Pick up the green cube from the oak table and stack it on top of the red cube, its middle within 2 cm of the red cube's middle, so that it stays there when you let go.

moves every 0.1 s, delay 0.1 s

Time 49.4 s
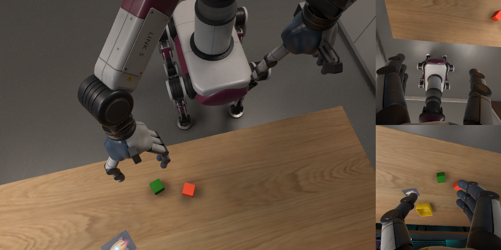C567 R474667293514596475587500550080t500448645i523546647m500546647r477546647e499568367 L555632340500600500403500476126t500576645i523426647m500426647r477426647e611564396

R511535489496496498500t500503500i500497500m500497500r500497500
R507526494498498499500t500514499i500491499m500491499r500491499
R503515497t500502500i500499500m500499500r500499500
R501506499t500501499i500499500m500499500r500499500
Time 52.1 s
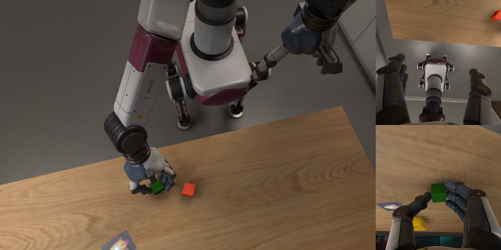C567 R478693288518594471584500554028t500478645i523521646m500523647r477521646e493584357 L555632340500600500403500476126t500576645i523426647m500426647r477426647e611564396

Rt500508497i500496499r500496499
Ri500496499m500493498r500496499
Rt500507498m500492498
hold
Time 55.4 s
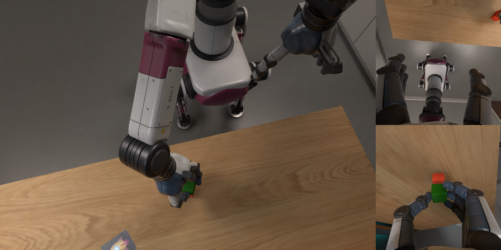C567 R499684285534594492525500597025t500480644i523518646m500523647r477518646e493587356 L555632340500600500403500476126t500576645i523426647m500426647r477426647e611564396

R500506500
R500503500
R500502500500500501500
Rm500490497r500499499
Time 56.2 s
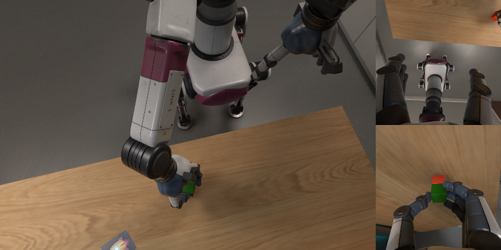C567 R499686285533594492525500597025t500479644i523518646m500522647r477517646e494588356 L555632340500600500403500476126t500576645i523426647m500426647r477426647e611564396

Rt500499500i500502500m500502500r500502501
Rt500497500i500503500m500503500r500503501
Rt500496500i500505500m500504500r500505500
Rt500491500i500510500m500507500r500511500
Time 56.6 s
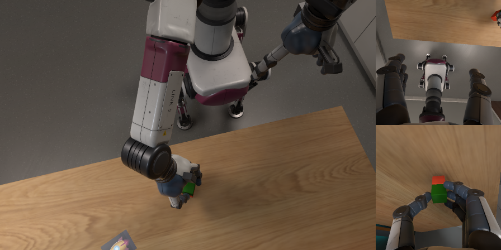C567 R499686285533594492525500597031t500477645i523521646m500526647r477520647e494589356 L555632340500600500403500476126t500576645i523426647m500426647r477426647e611564396

Rt500491500i500510500r500511499
Rm500504500r500508500
hold
hold
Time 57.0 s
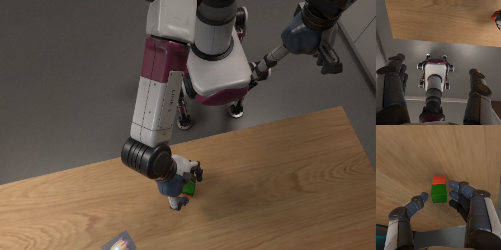C567 R499686285533594492525500597045t500469645i523530646m500531647r477530647e494589356 L555632340500600500403500476126t500576645i523426647m500426647r477426647e611564396

R500496500t500494500i500505500m500505499r500505500
R500489500
R500478500t500492500i500508500m500507500r500508500
R500467500t500486500i500514500m500513500r500514500
R500461501t500493500i500507500m500507500r500507500
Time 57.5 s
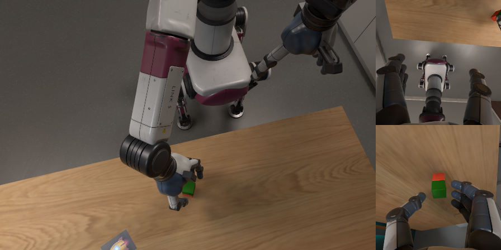C567 R499679285533594492525500597057t500462645i523537646m500537647r477537647e494583358 L555632340500600500403500476126t500576645i523426647m500426647r477426647e611564396

R500459500t500487500i500512500m500512500r500512500
R500464500t500494500i500505500m500505500r500504500
R500473500t500488500i500512500m500511500r500511500
R500484500t500484500i500517500m500517500r500517500
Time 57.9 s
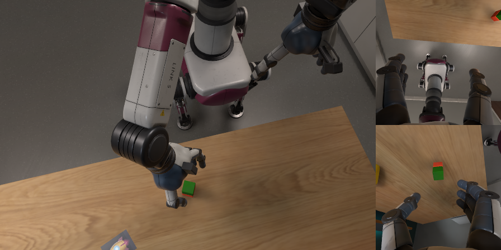C567 R499665285533594491525500597078t500452645i523547646m500548647r477548647e495577361 L555632340500600500403500476126t500576645i523426647m500426647r477426647e611564396

Rt500475500i500521501m500523500r500524500
Rt500479500i500519500m500515501r500515501
Rt500486499m500510499r500510499
Rr500504499
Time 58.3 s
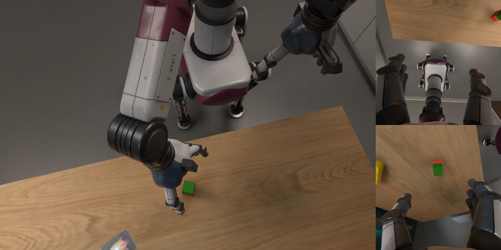C567 R499661285533594492525500597122t500430646i523570647m500570647r477570647e495575361 L555632340500600500403500476126t500576645i523426647m500426647r477426647e611564396

Rm500503499
Rt500499500
hold
hold
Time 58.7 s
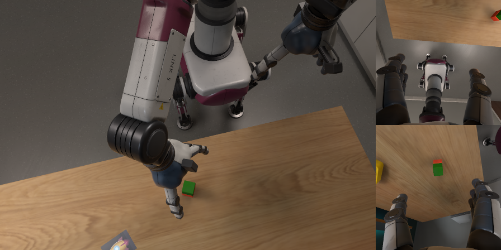C567 R499661285533594492525500597126t500424645i523574647m500574646r477574647e495575361 L555632340500600500403500476126t500576645i523426647m500426647r477426647e611564396

hold
hold
hold
hold
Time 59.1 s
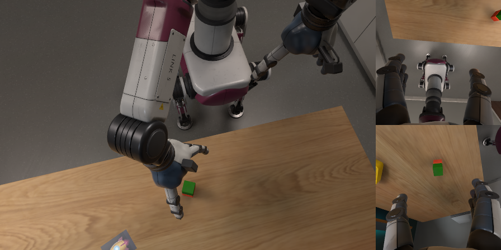C567 R499661285533594492525500597126t500424645i523574647m500574646r477574646e495575361 L555632340500600500403500476126t500576645i523426647m500426647r477426647e611564396

hold
hold
hold
hold
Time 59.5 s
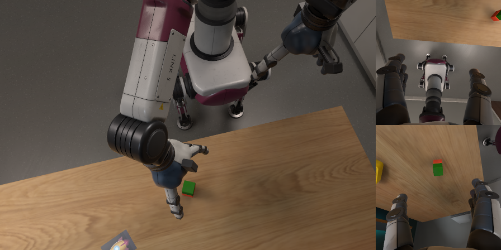C567 R499661285533594492525500597126t500424645i523574647m500574646r477574646e495575361 L555632340500600500403500476126t500576645i523426647m500426647r477426647e611564396

done
